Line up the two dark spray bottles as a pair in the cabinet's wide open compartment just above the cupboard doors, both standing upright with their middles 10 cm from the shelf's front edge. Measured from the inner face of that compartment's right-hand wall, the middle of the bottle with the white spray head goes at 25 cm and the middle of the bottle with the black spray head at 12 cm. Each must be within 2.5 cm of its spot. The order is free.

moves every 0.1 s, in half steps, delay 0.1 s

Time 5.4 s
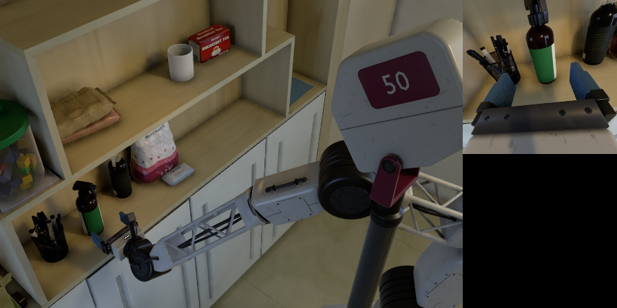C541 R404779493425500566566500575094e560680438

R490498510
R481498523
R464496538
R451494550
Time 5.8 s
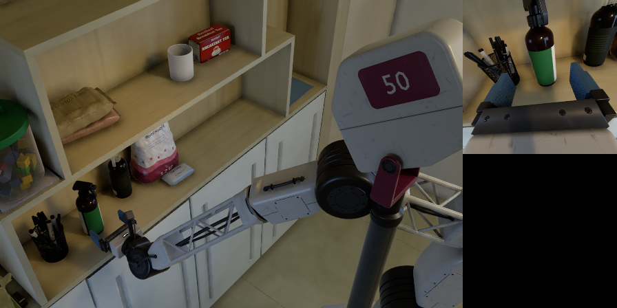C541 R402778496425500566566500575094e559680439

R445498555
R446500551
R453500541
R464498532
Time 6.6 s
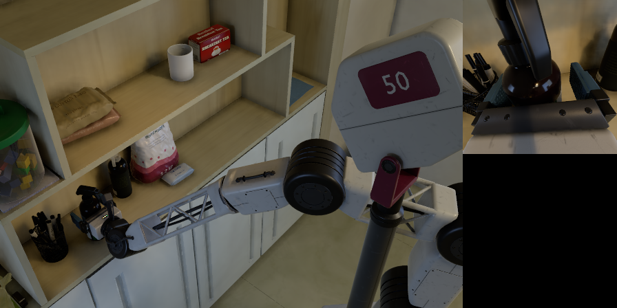C541 R384778512425500566566500575094e544686447

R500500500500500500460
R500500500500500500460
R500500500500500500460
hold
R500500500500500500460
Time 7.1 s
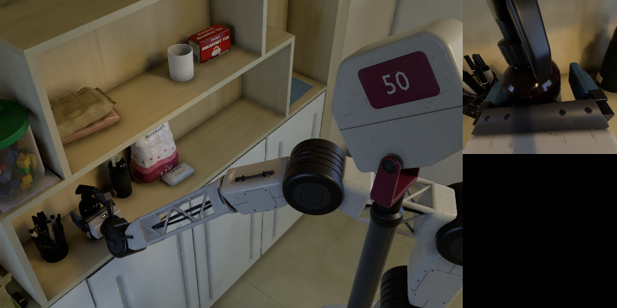C541 R384778512425500566566500575084e544686447

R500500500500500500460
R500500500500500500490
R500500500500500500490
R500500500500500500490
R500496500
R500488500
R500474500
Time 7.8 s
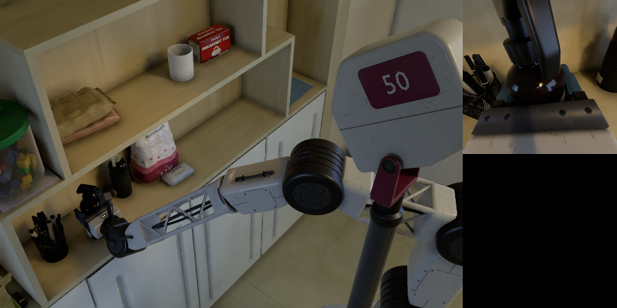C541 R384777512425500566566500575062e544686447

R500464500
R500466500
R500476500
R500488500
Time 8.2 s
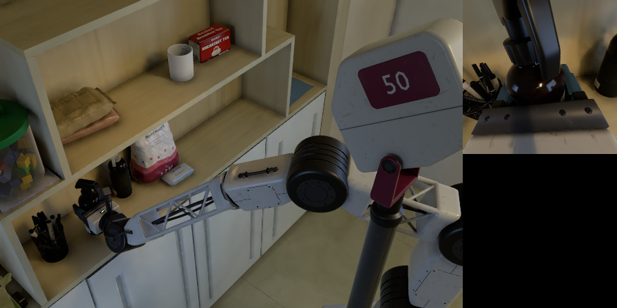C541 R384772512425500566566500575062e546683446

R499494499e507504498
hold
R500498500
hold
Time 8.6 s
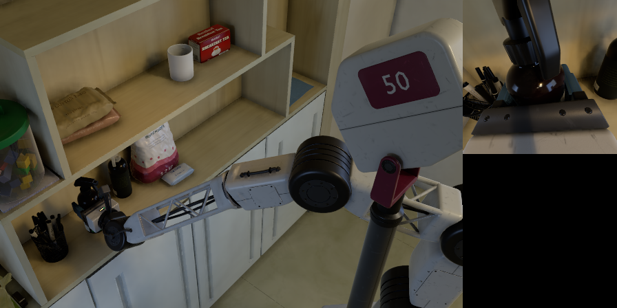C541 R384770512425500566566500575062e547683446

hold
R507498493
R518496484
R537494472
R557492466
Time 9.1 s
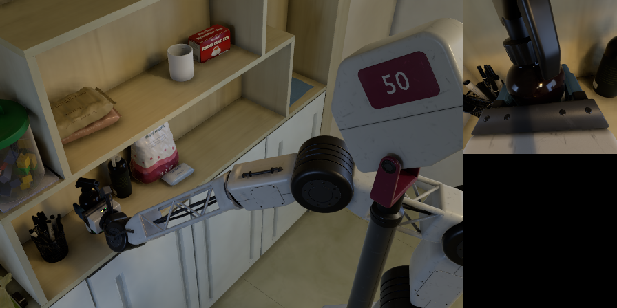C541 R387770510425500566566500575062e551681444

R578490469500502500500
R596490483500506500500
R601492512500510500500
R598494542500512500500
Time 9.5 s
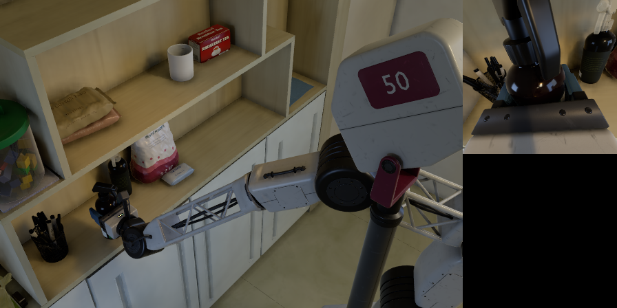C541 R405768504426500568568500574062e566675441

R590496565500512500500
R580498578500514500500e545494507
R575498584500514500500
R576500585500514500500
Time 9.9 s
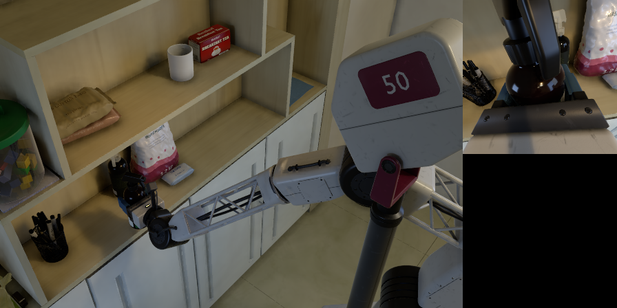C541 R423768519433500574574500567062e576673442

R575498587500514500500
R575500587499514499500
R575498584500514500500
R575498584500512500500
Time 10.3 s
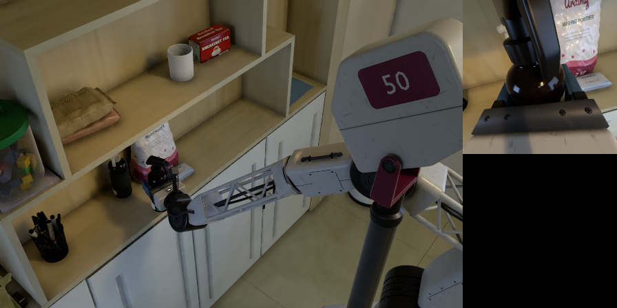C541 R437768535439500579579500561062e580672444

R575500584500512500500e524502509
R575498584500514500500e522504509
R575498584500514500500e517502511
R575500584500514500500e515500514
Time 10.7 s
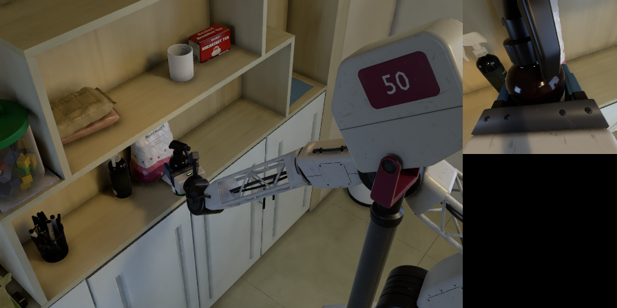C541 R453767553447500585585500553062e585672446

R573498583500514500500e512500514
R573498583500512500500e512500514
R573498583500512500500e510502515
R575498584499514499500e509502517
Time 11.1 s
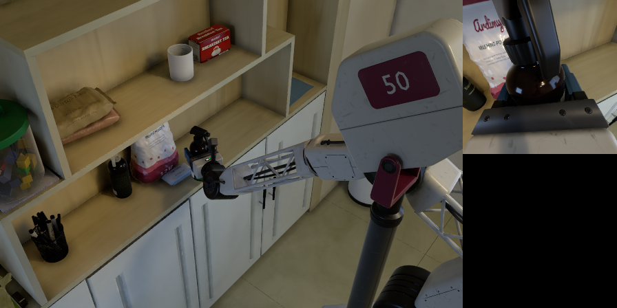C541 R469768571455500589589500545062e588672449

R573498583499514499500
R573498583500512500500
R575500581500512500500
R575500581500514500500
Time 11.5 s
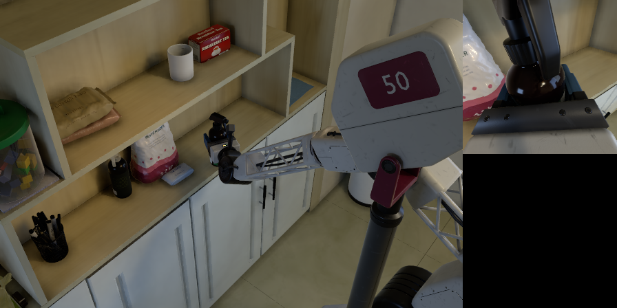C541 R485767589463500593593500537062e590673453

R573498583500514500500
R573498583500512500500
R573500583500512500500
R570500583500514500500e501512534
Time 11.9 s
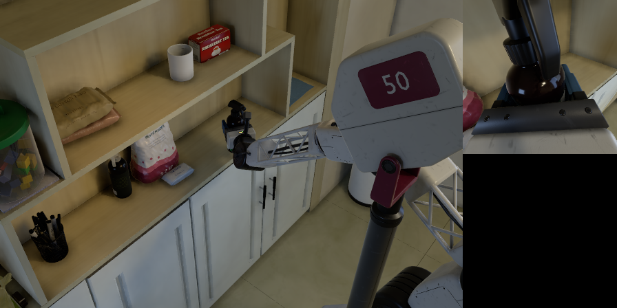C541 R503768609473500596596500527062e590674461

R561500587500512500500
R550504593500510500500
R534506595500508500500
R517510596
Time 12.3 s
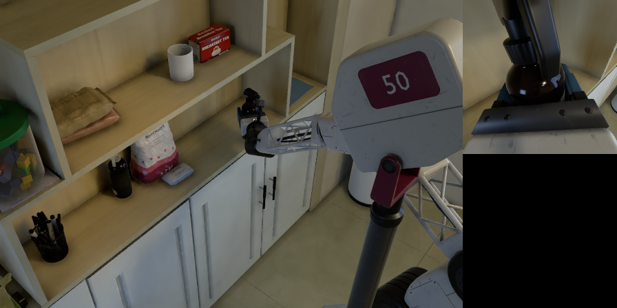C541 R514768626480500598598500520062e589676469

R500510596500502500500
R489510594
R486512585e475534564
R487512575e479534557
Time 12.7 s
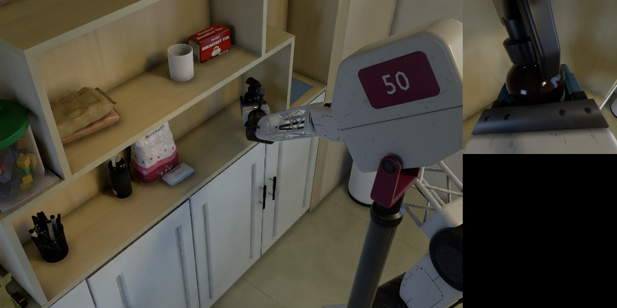C541 R515770649483500598598500517062e583684487

R488516554
R490522531
R493524513
R497524503
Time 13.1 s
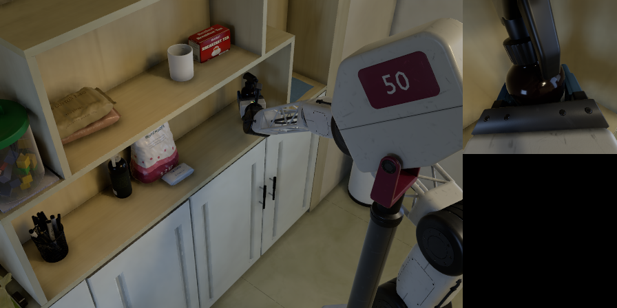C541 R513775660483500598598500517062e580688495

R499514499
R499508499500500500532
hold
R500502500
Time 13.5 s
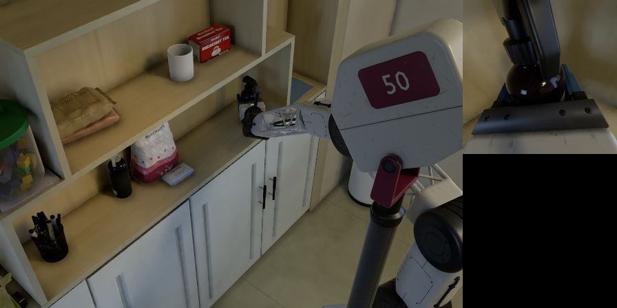C541 R513777659482499598598500518062e580689495

hold
hold
hold
hold
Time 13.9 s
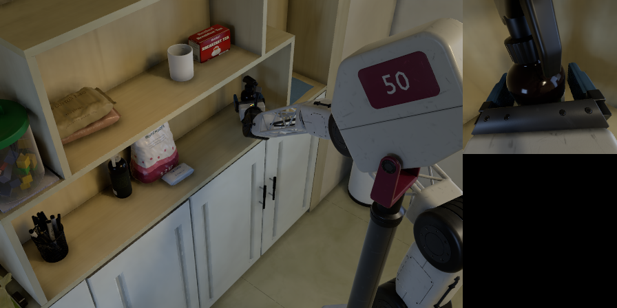C541 R513778659482500598598500518094e580689495

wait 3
R502500489
R505498474
R507496452
R511494430
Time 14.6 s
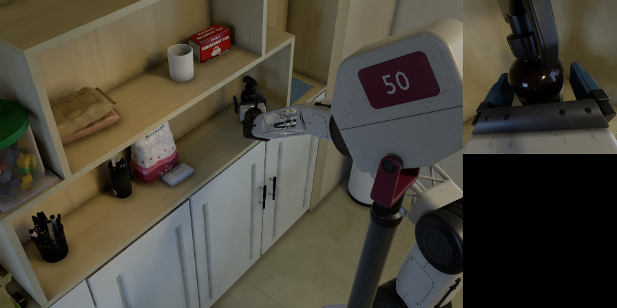C541 R514777656482500598598500518094e581687491

R516494410
R517496398e529472423
R511494392e530474418
R501494391500498500500
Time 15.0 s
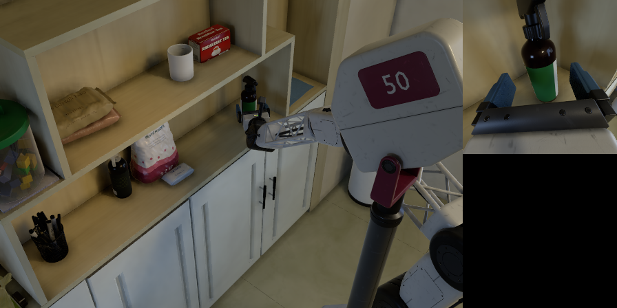C541 R516776638482500598598500518094e585683480

R485496393500494500500
R470498395500490500500e515466443
R454498400499488501500e504460457
R440498403499488501500
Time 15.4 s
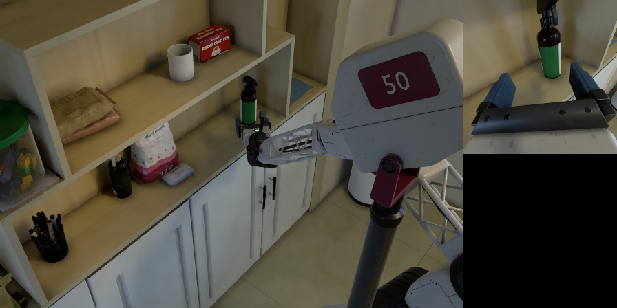C541 R513776612477500597597500523094e590674463

R431498410500486500500
R424500415500484500500
R422500416500484500500
R422498416500484500500
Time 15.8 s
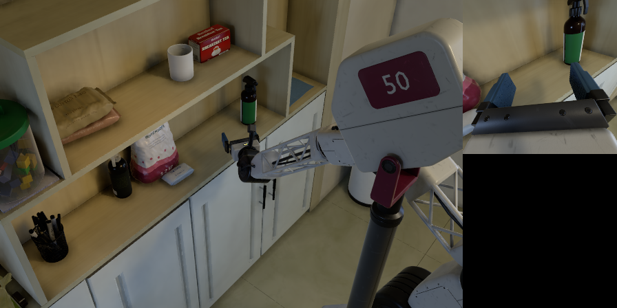C541 R500775595469500595595500531094e590672457

R422500416500482500500
R422498416500482500500
R424498415500484500500
R424500415500484500500e496502477
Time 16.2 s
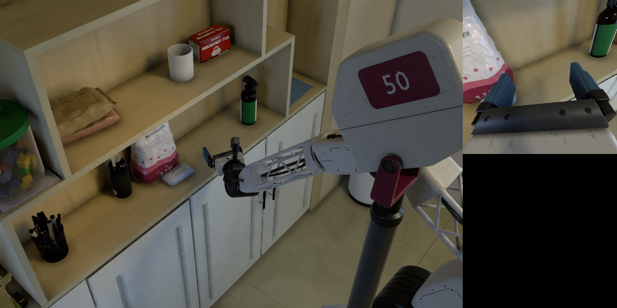C541 R483775577457500590590500543094e589671452

R424500417500484500500
R424500417500484500500
R424500415500482500500
R424500415500482500500
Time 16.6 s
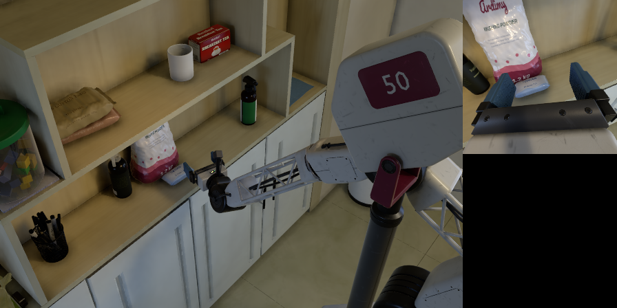C541 R465775556446500584584500554094e587670447

R424500415500484500500
R422500416500484500500
R422500416500482500500e484508488
R421500420500484500500
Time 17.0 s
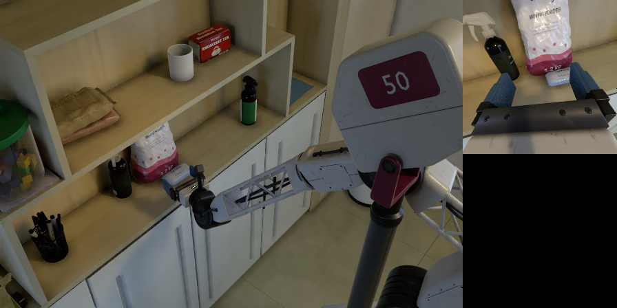C541 R451775540438500578578500562094e584670445

R419504440500486500500
R415506467500488500500
R422510501500490500500
R431510523
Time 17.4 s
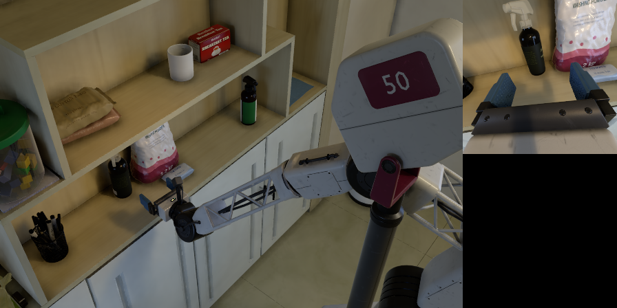C541 R431776527429500571571500571094e573674446

R454510528
R474506522
R489502512
hold
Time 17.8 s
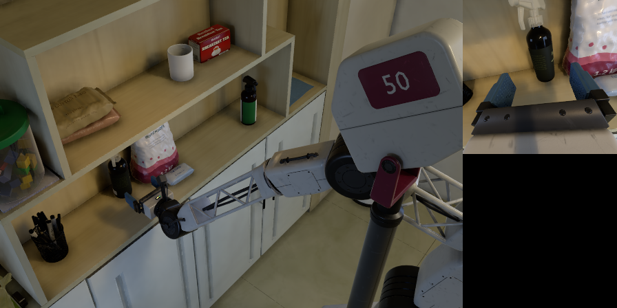C541 R422777532428500570570500572094e567676449

hold
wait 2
R493500507500500500494
R486500515
R475500526
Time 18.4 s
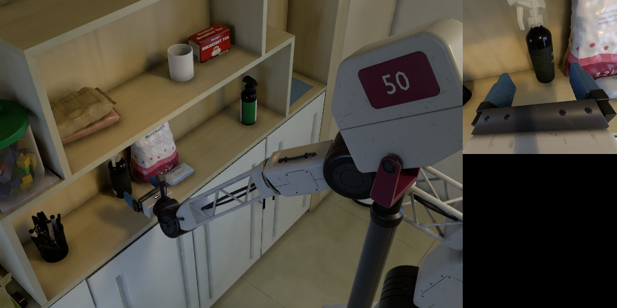C541 R422777533428500570570500572094e566676450

R463500537500500500504
R455500545
R449500551e463524528
R452502548
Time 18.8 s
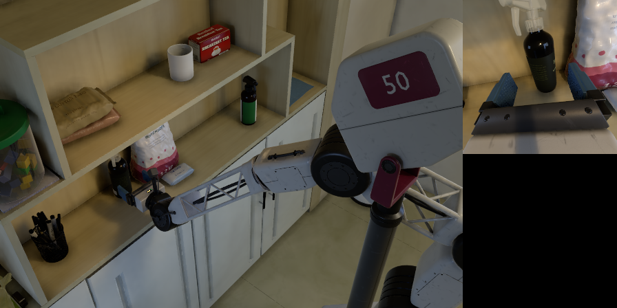C541 R414777540428500570570500572088e560679454

R459500541
R466500534
R473500529
R479500522
